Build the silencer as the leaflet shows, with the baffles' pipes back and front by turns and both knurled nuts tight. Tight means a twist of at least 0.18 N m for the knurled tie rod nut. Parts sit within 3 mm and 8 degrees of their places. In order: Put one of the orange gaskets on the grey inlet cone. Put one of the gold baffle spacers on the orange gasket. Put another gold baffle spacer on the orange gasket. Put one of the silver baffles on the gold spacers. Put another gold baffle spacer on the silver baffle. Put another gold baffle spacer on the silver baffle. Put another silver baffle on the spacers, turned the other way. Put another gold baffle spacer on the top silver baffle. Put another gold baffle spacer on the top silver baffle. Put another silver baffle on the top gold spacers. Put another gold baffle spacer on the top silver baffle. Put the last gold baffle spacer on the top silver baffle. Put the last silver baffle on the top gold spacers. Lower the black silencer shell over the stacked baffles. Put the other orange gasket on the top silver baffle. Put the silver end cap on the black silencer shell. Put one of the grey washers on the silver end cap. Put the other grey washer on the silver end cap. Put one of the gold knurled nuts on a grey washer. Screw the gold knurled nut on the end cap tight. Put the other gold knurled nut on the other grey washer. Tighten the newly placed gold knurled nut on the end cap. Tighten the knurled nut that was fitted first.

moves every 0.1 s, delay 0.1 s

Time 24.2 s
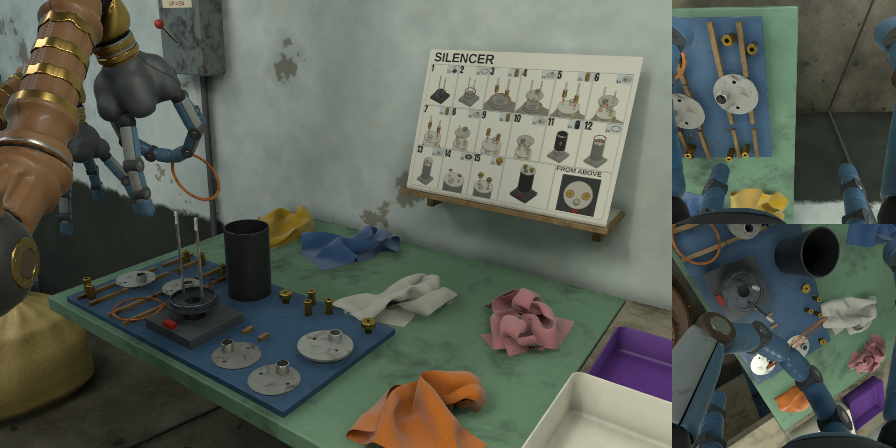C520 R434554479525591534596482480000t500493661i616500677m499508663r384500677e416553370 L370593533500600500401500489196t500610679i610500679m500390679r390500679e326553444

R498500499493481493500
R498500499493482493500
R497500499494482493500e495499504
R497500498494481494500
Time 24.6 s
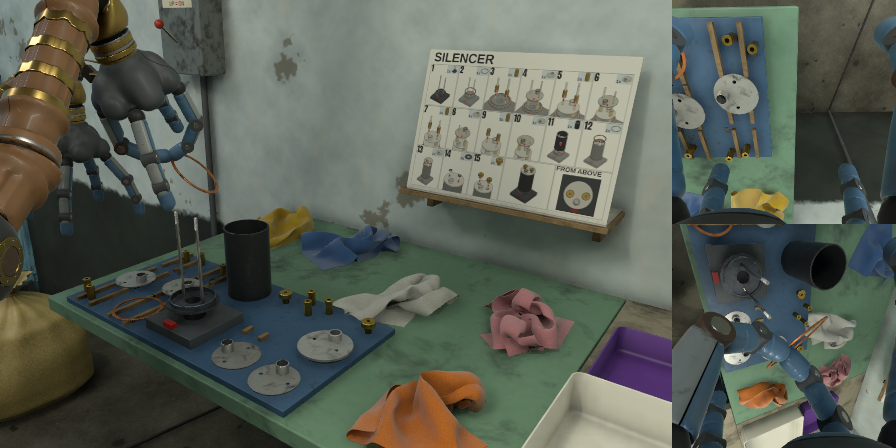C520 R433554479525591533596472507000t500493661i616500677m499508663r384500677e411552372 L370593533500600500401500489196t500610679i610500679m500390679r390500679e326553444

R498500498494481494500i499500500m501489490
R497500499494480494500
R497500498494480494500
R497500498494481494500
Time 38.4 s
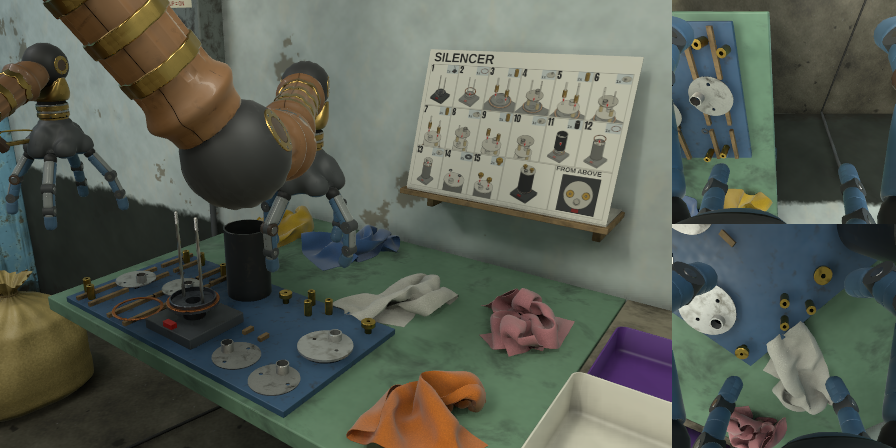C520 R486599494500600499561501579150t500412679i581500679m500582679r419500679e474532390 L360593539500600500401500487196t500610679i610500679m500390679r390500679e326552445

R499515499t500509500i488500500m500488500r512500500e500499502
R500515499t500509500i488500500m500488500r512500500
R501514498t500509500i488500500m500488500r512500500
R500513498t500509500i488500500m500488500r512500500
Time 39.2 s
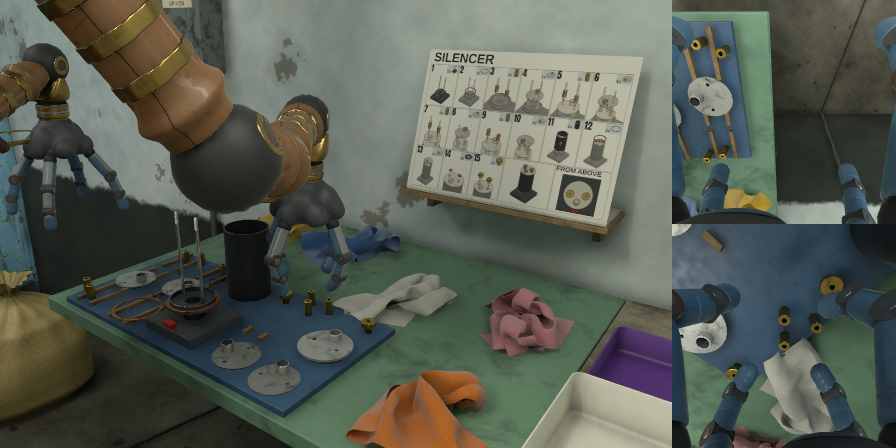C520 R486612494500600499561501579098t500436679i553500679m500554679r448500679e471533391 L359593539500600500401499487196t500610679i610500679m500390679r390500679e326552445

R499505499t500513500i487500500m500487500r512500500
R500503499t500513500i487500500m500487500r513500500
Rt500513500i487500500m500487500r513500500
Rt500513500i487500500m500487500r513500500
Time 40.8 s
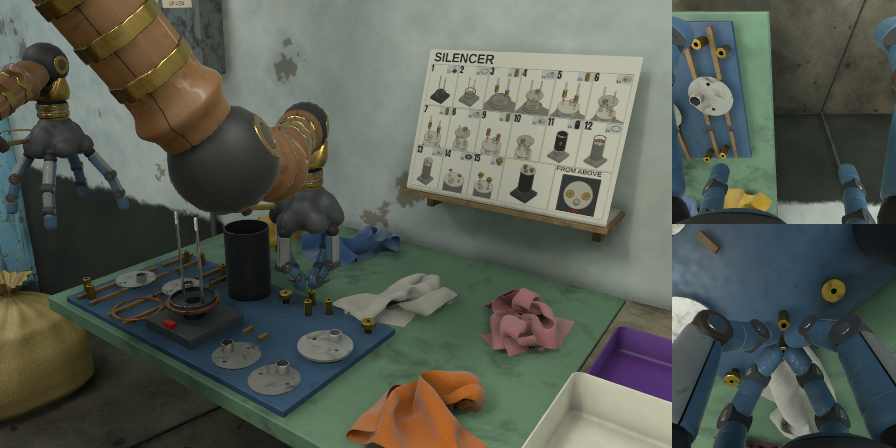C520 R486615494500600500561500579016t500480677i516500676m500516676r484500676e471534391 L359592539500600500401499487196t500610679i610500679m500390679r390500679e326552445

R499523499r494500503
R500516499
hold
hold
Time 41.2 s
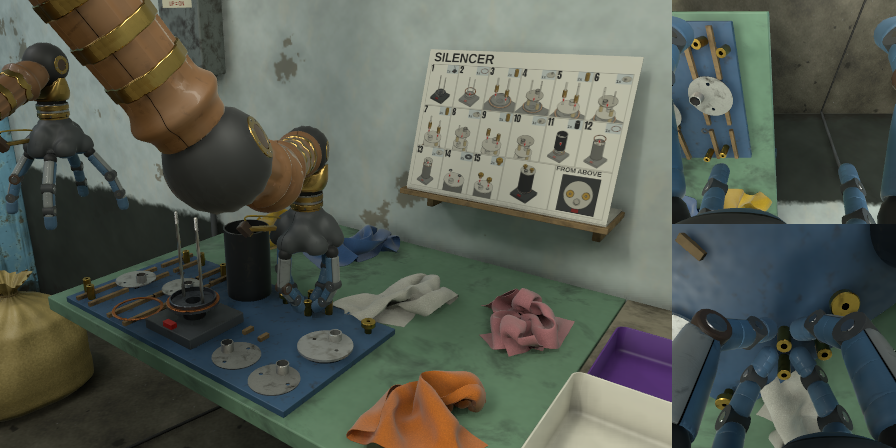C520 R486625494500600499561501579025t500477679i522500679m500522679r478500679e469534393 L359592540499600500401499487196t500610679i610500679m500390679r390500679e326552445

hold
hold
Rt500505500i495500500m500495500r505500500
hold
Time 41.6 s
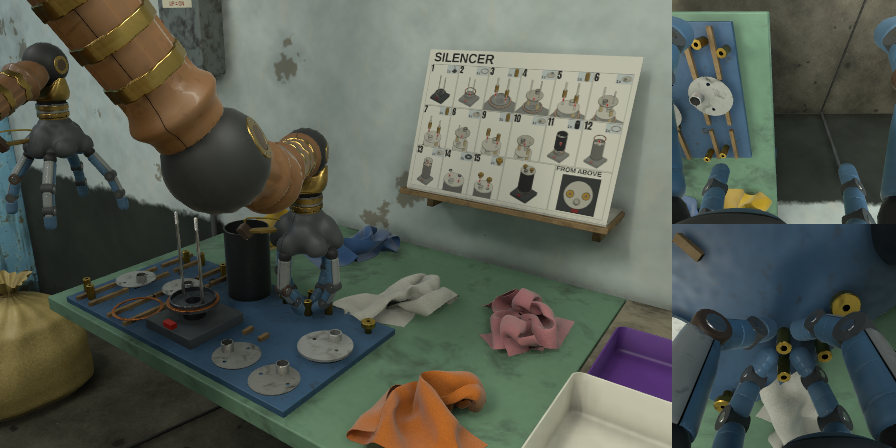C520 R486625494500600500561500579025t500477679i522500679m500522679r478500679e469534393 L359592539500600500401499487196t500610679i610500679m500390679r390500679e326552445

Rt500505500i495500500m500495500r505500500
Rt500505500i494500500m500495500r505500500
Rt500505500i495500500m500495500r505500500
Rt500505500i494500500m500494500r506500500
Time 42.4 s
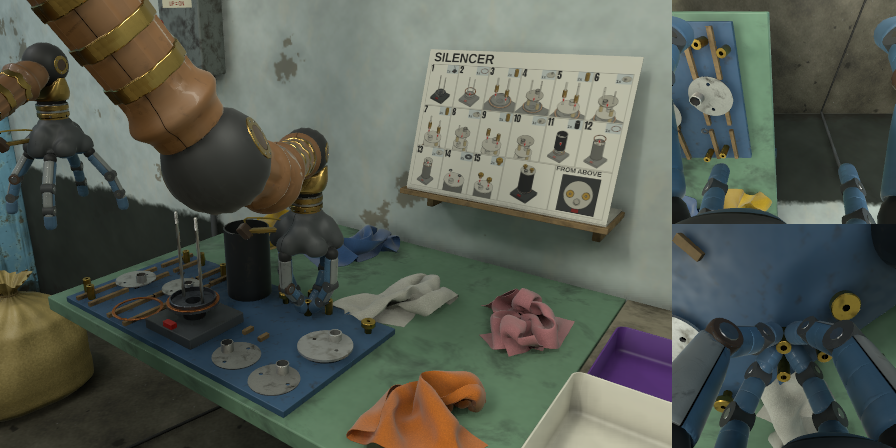C520 R486625494500600500561500579011t500485679i515500679m500515679r485500679e469534393 L359592539500600500401499487196t500610679i610500679m500390679r390500679e326552445

R499492499i491500495m500491495e505497501
R499480499e507497498
R498467498500497500500e508497496
R495457497500491500500e510496495
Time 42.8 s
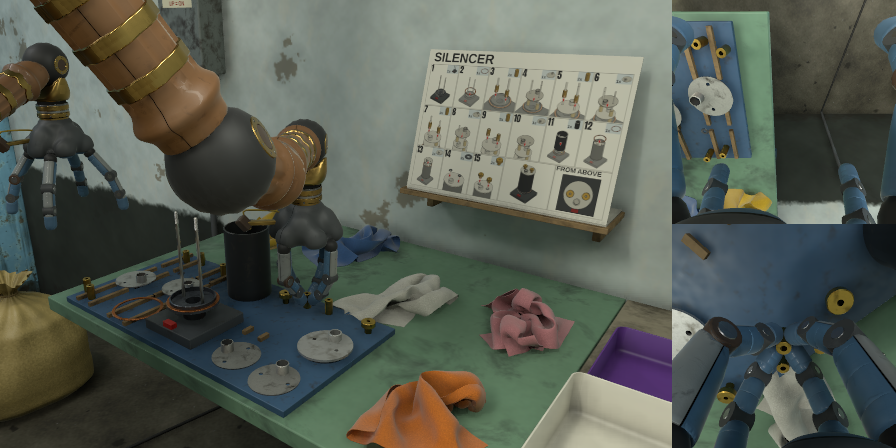C520 R485620494500600500561500580010t500485678i514500679m500515679r485500679e470534392 L359593540500600500401499487196t500610679i610500679m500390679r390500679e326552445

R490452496500486500500e511494496
R484451495499483500500
R478454493499482500500
R471458491499483500500
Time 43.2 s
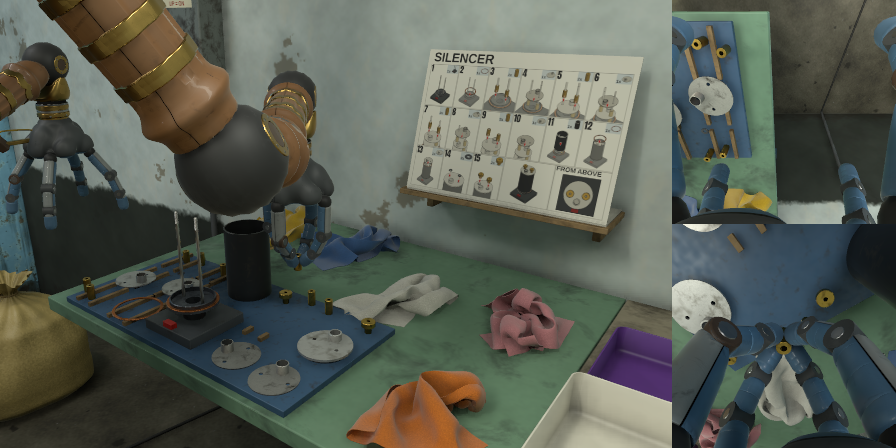C520 R480599492501600500542499591010t500485678i514500679m500515679r485500679e473533388 L359592539500600500401499487196t500610679i610500679m500390679r390500679e326552446

R465462488499483500500
R460467486499484501500e503499499
R459471486499484501500
R458472488499484501500e509493505
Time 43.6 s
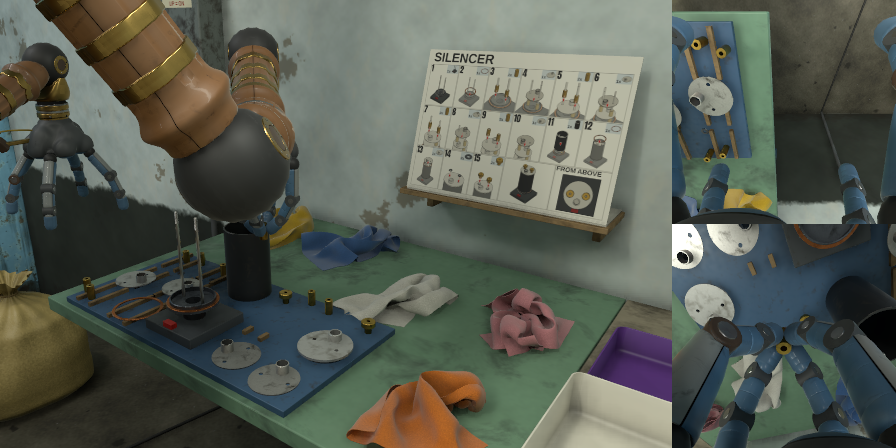C520 R465583487501600501519499598010t500485678i514500679m500515679r485500679e474533385 L359592539500600500401499487196t500610679i610500679m500390679r390500679e326552446

R456472489499485500500e523482509
R457473488499485500500e534471513
R462480488499486501500e532470515
R470491490499489502500e523476514
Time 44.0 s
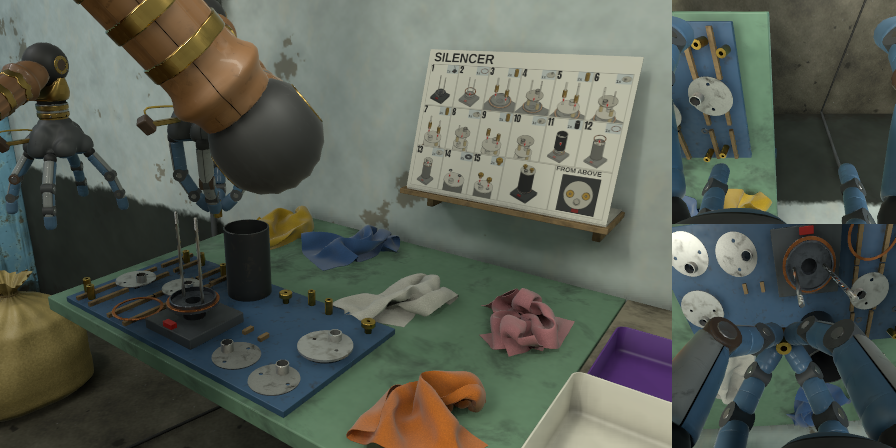C520 R447572482502600501496499600010t500485678i514500679m500515679r485499679e482527387 L359592540500600500401499487196t500610679i610500679m500390679r390500679e326552446

R480498493499493502500e513485510
R491499497e506493506
hold
R499500499
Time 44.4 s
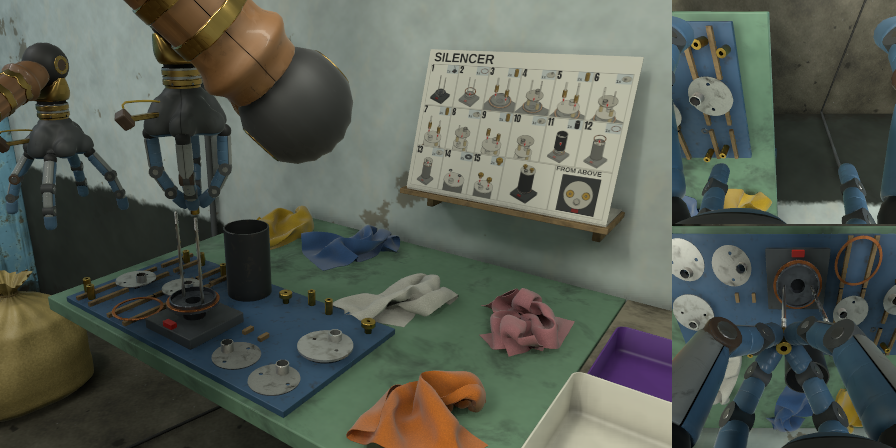C520 R440571480501600500487500599010t500485678i514500679m500515679r485499679e489520391 L359593539500600500401499487196t500610679i610500679m500390679r390500679e326552446

hold
hold
R499500498e503495502
R499502498e506492503
R499504498e507491503
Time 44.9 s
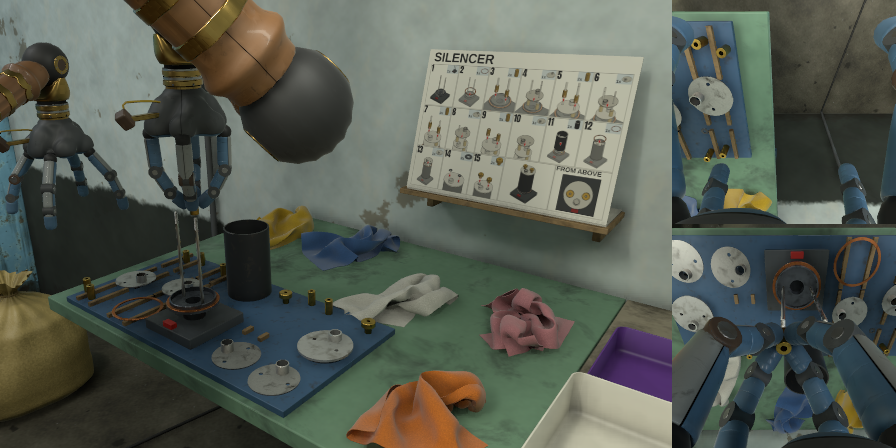C520 R440571480501600500488500599010t500485678i514500679m500515679r485499679e490520391 L359592540500600500401499487196t500610679i610500679m500390679r390500679e326552446

R500505499e507492503
R500504499e504495502
R500504499
hold
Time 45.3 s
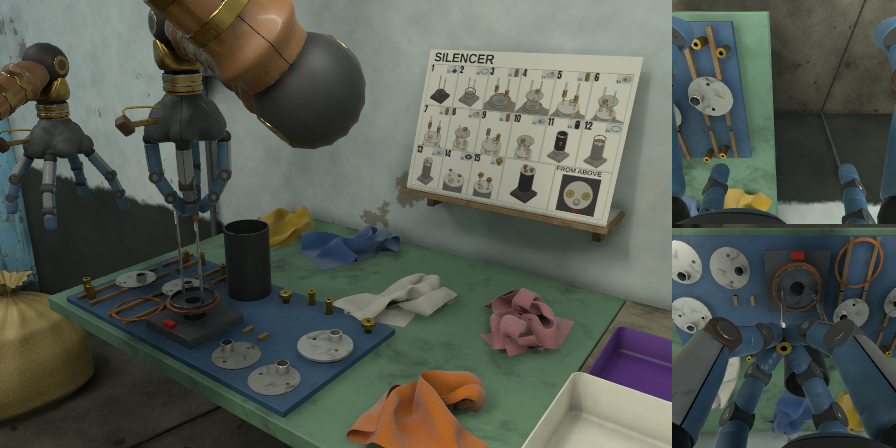C520 R440573480501600500487500599010t500485678i514500679m500515679r485499679e492517391 L359592540499600500401499487196t500610679i610500679m500390679r390500679e326552446

hold
hold
R500513498
R501527498
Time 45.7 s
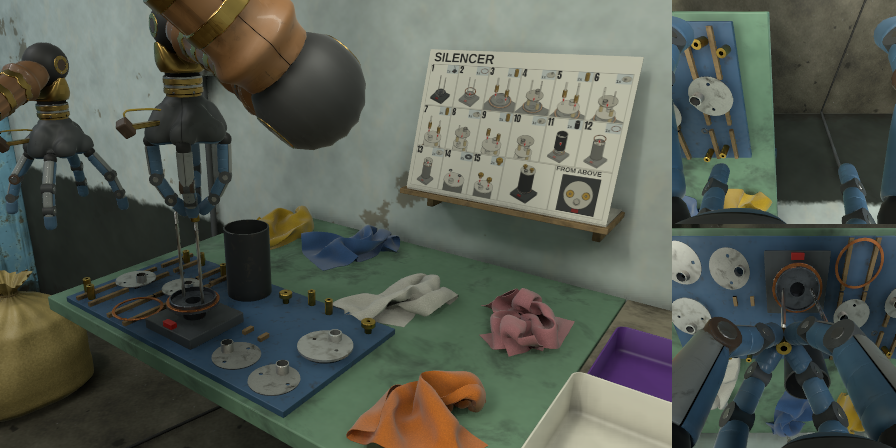C520 R440574480501600500488500599010t500485678i514500679m500515679r485499679e492517391 L359592539500600500401499487196t500610679i610500679m500390679r390500679e326552445

R501533498504500505500i491499495
R501534497508500511500e496515463
R503533495512500515500e500512453
R504532495514500517500m501492495e497513447
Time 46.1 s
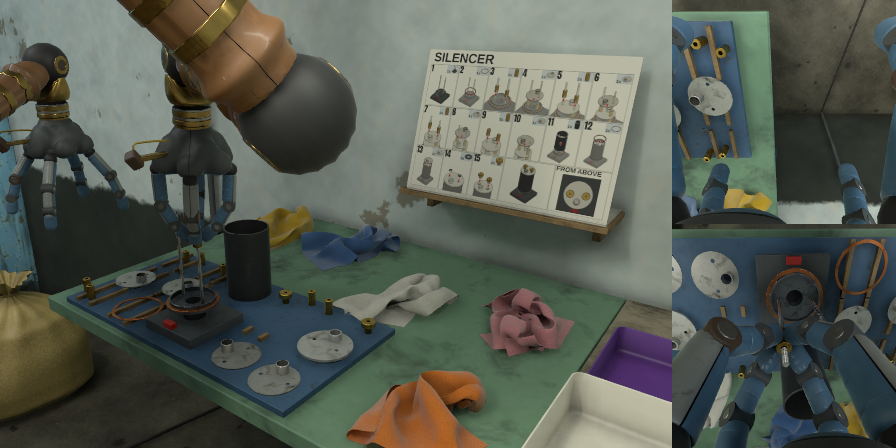C520 R440587480493600505488494599010t500485678i514500679m500515679r485499678e490522382 L359593540500600500401500487196t500610679i610500679m500390679r390500679e326552446

R503533495515500519500m501491495r508501496e488517446 L500499499
R502533496515500519500e482517451
R501532497511500513500e483513469
R499529498506500506500e488509488
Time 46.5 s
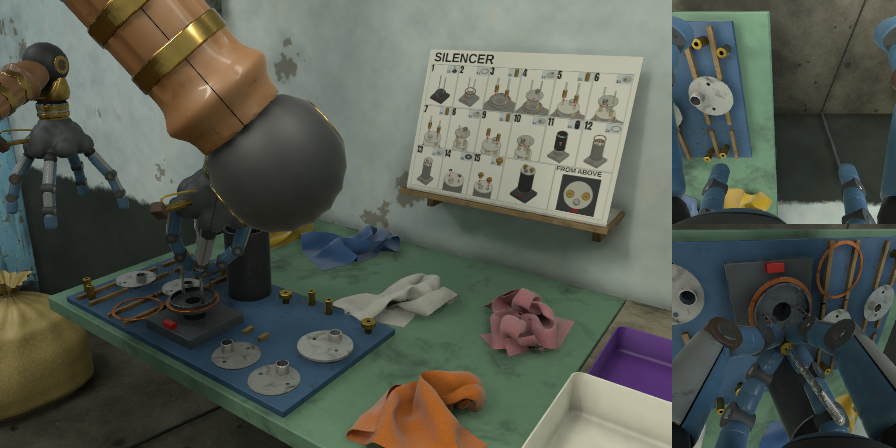C520 R441600480470593523492474596011t500487678i515500679m501517679r485501678e486529360 L360592539500600500401500487196t500610679i610500679m500390679r390500679e327552446

R498522499
R498514499t500503499i489500494m499488494r507498497
R498507499
hold
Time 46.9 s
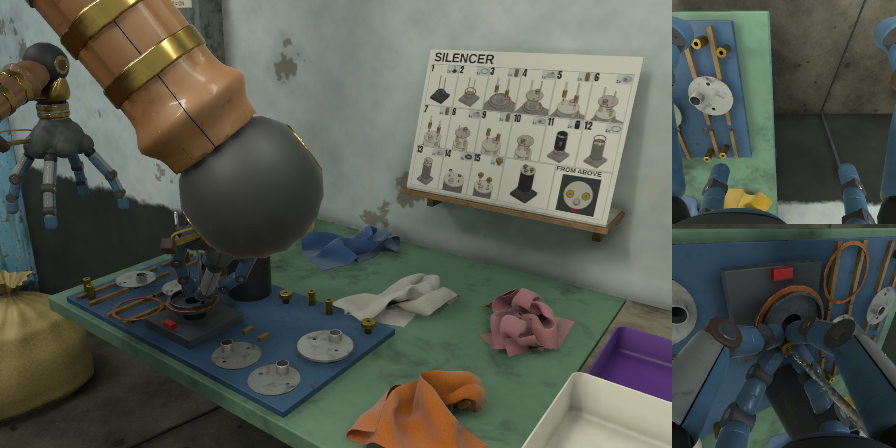C520 R441611479463588529494466594011t500487677i516500679m501517680r485501678e482531357 L360592540499600500401499487196t500610679i610500679m500390679r390500679e327552446

hold
hold
Rt500503499i491500496m499490495r506499498
Rt500501499i497500498m500496498r502500499
Rt500499500i501500500m500501500r499500500
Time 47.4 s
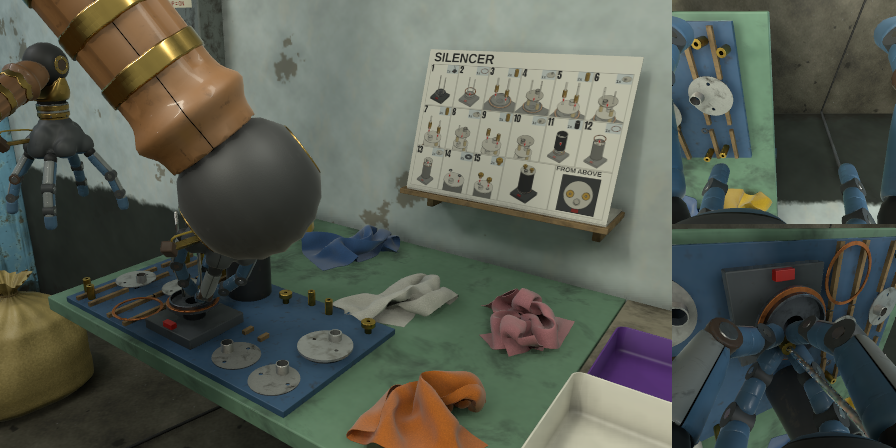C520 R441612479463588530494466594011t500487678i516500680m501517680r485501678e482531357 L360592540499600500401499487196t500610679i610500679m500390679r390500679e327552446

Rm500501500
Rt500498500i502500500m500502500r498500500
Rt500497500i502500500r498500500
Rt500494500i505500500m500505499r495500500
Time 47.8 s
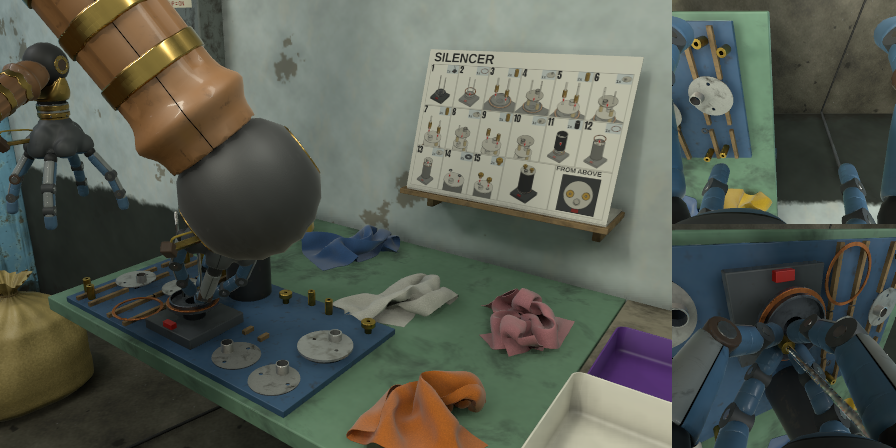C520 R441612479463588530494466594015t500485678i518500680m501519680r483501679e482531357 L360592540499600500401499487196t500610679i610500679m500390679r390500679e327552446

Rt500494501m500504499r494499500
Ri504500499
Rt500497501m499501499r498499500
R499498499t500497501
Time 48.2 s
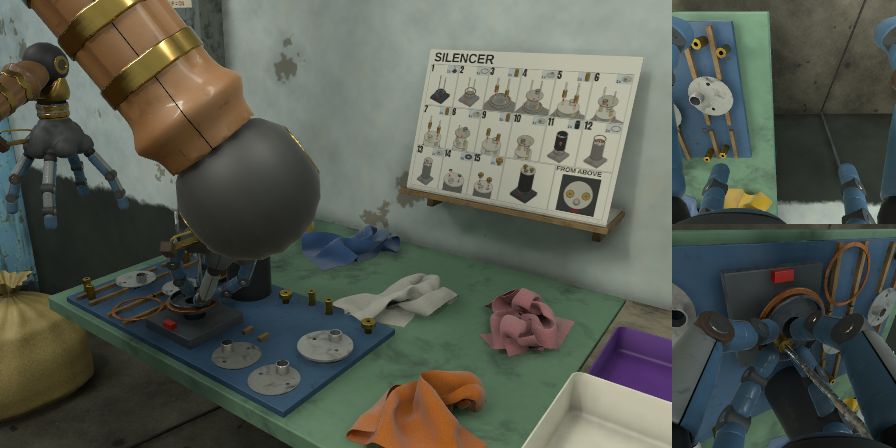C520 R441612479463588530494466594024t500480678i522500679m501523679r478500678e482531357 L359592540499600500401499487196t500610679i610500679m500390679r390500679e327552446

R499487499
R499474499499500499500t500499500
R499466500494500493500
R497463501489500486500
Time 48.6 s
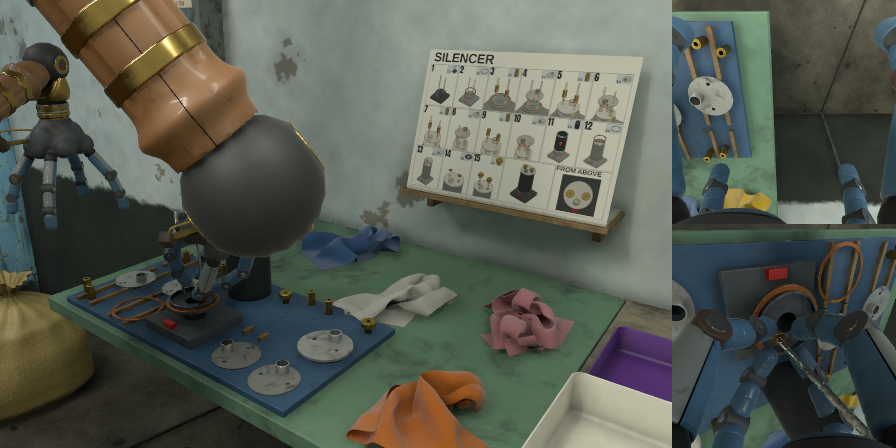C520 R441606479463588529494466594027t500477679i523500679m500523678r477500678e483530357 L360592540499600500401499487196t500610679i610500679m500390679r390500679e327552446

R495465502486500483500e510490546
R495467504486500482500e506489553
R495467503486500483500
R496464502488500484500
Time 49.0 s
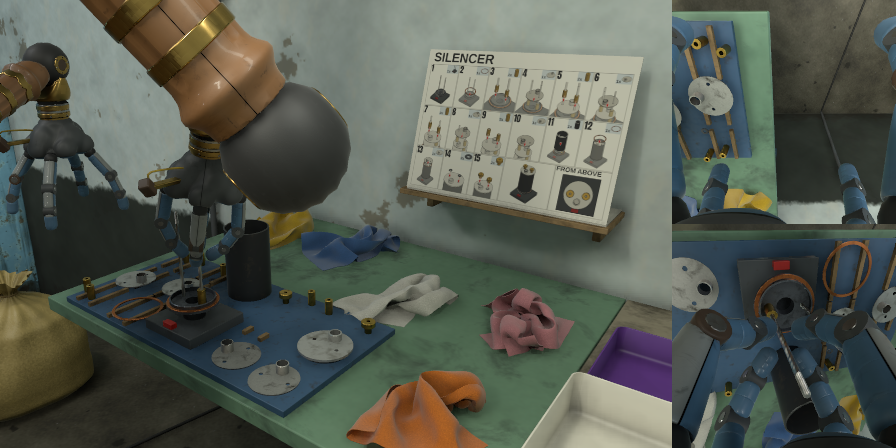C520 R440593479481597515489483598027t500477679i523500679m500523678r477500678e488525373 L360592540499600500401499487196t500610679i610500679m500390679r390500679e327552446

R499459501492499488500
R503454501496498495500
R516469506498497499500
R530496514499496500500e512484509
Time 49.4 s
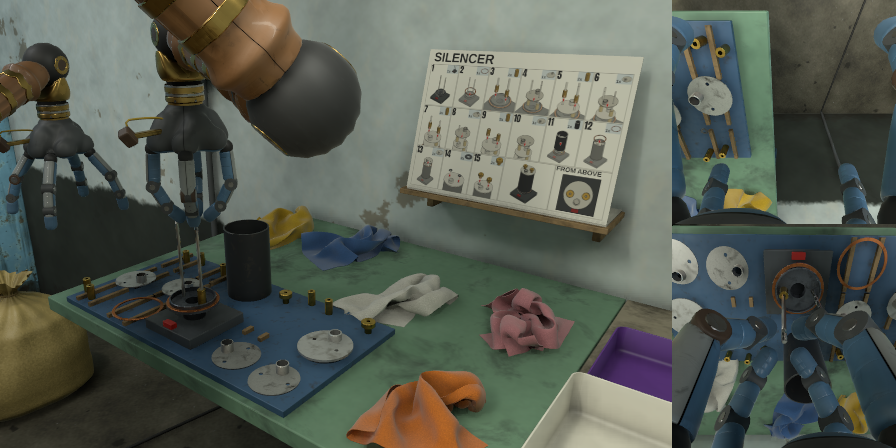C520 R440577480501600501487499599027t500477679i523500679m500523678r477500678e492518390 L359593540499600500401499487196t500610679i610500679m500390679r390500679e326552446

R540515519499495500500e511486506
R542520521500495500500e508489505
R540521521501495500500e506491505
R538522521501495500500e504492508
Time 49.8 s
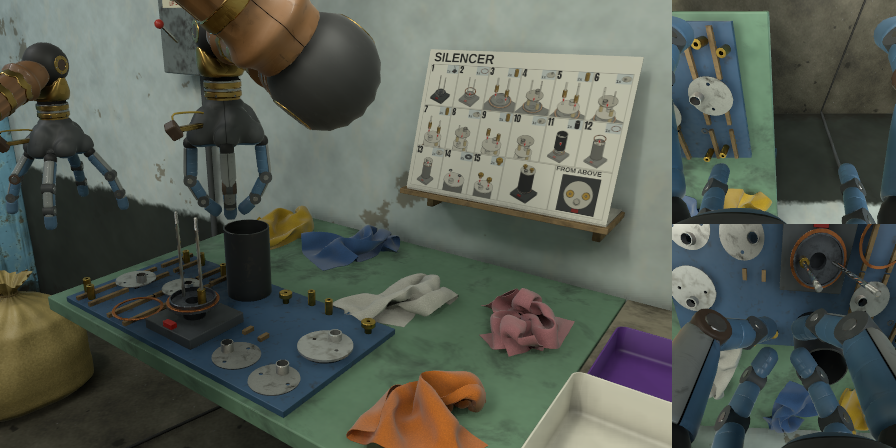C520 R456577488501600499479501598027t500477679i523500679m500523678r477500678e496512393 L360592540499600500401499487196t500610679i610500679m500390679r390500679e327552446

R538522520501495499500e502492510
R538521520501495499500e497498511
R537525518501495500500
R533532515501495500500
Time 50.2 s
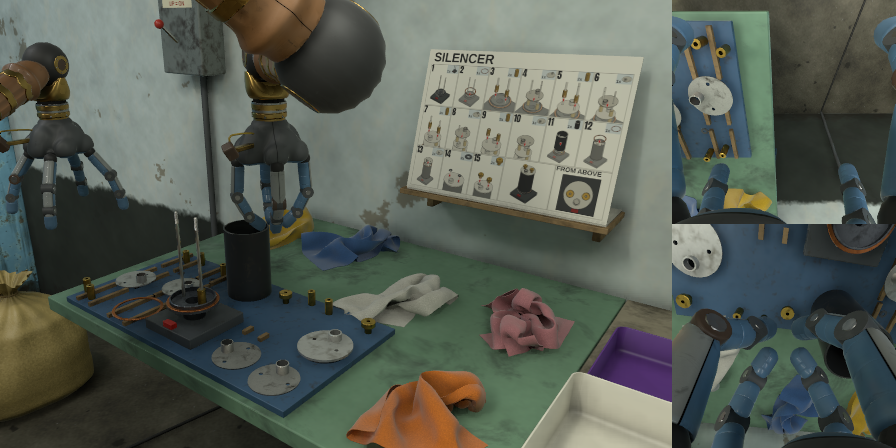C520 R473587498501600499472501596027t500477679i523500679m500523678r477500678e497509397 L359592540499600500401499487196t500610679i610500679m500390679r390500679e326552446

R528538512502495499500
R520544508502495499500
R512542503501496499500
R505535500501497499500e489506510
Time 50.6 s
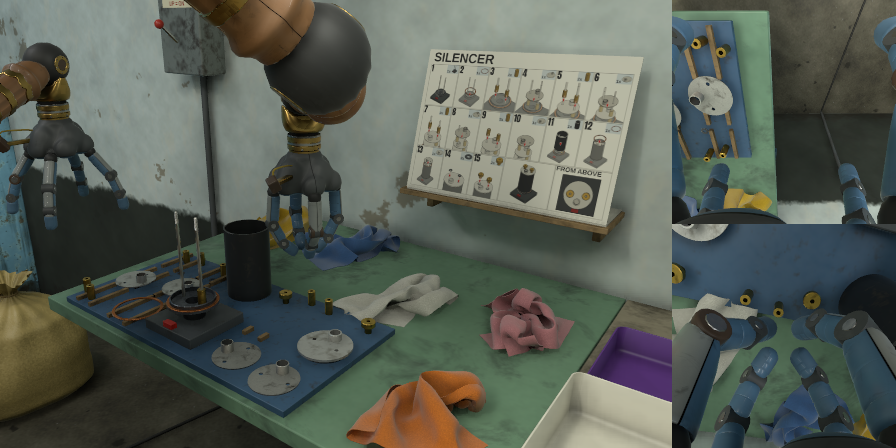C520 R486604504500600499465501594027t500477679i523500679m500523678r477500678e493511402 L360592540499600500401499487196t500610679i610500679m500390679r390500679e326552446

R501523499
R500510498
hold
hold
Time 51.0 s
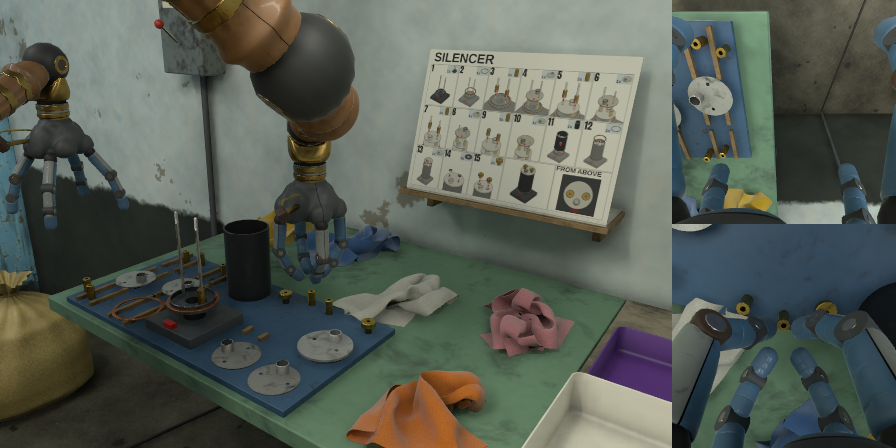C520 R487614504501600500462501593027t500477679i523500679m500523678r477500678e490513405 L359592540499600500401499487196t500610679i610500679m500390679r390500679e326552445

R499502499
R499513499
R500523498
R500524498
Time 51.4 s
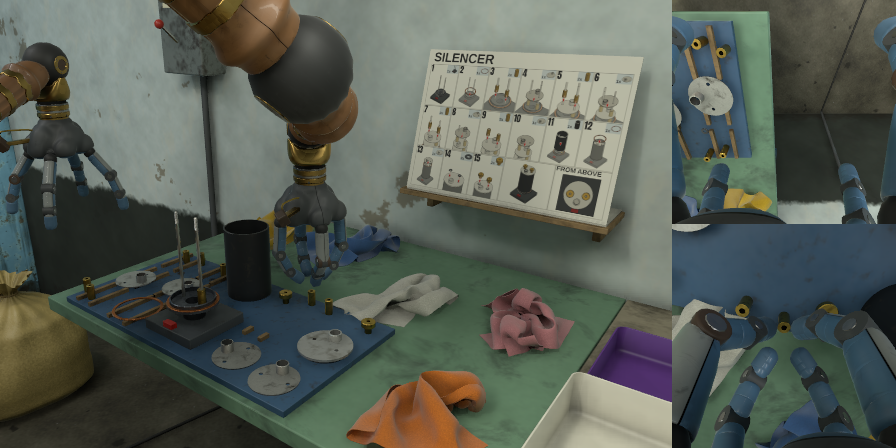C520 R487617504501600500462500593027t500477679i523500679m500523678r477500678e489513405 L359592540499600500401499487196t500610679i610500679m500390679r390500679e326552446

R500519498
R499511498
hold
hold
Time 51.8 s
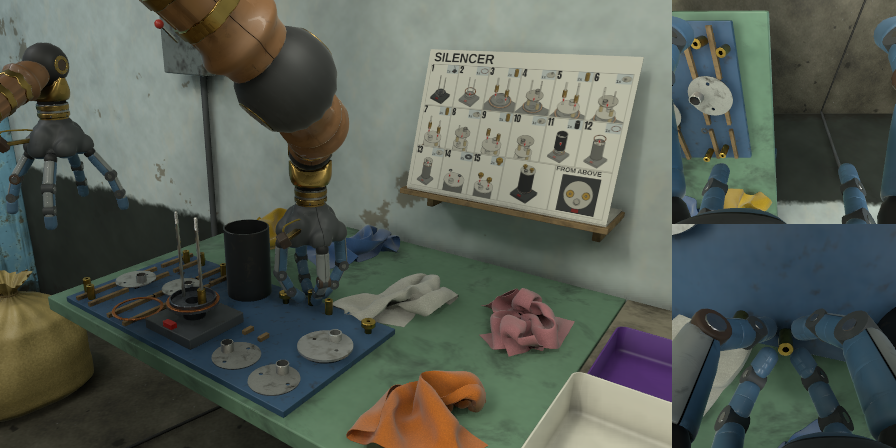C520 R487626504500600500462500593027t500477679i523500679m500523678r477500678e485516407 L359592540500600500401499487196t500610679i610500679m500390679r390500679e326552446

hold
Rt500503500i497500500m500498500r502500500
Rt500505500i495500500m500496500r504500500
Rt500505500
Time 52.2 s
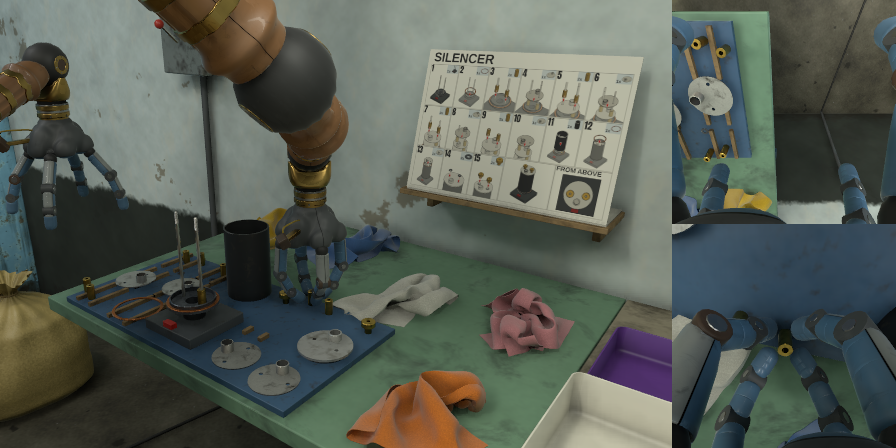C520 R487626504501600500462500593025t500478679i522500679m500523679r478500678e485516407 L359592540500600500401499487196t500610679i610500679m500390679r390500679e326552446

Rt500505500i495500500m500496500r504500500
Rt500505500i495500500m500495500r504500500
Rt500505500i495500500r504500500
Rt500505500i494500500m500495500r505500500
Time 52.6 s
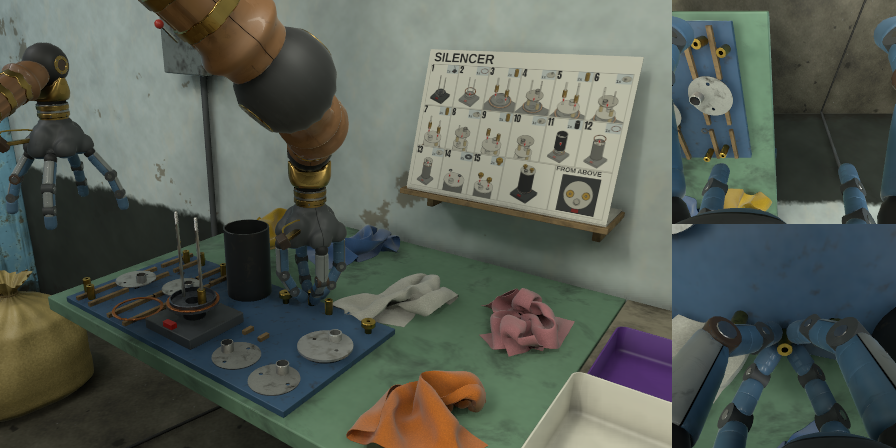C520 R487625504501600500462500593014t500485679i516500679m500518679r483500679e485516407 L359592540500600500401499487196t500610679i610500679m500390679r390500679e326552446

Rt500501500i499500500m500500499r502500500
Rt500504497i495500496m500495497r504500497
Rt500507495i490500493m500490494r509500494
R500498499
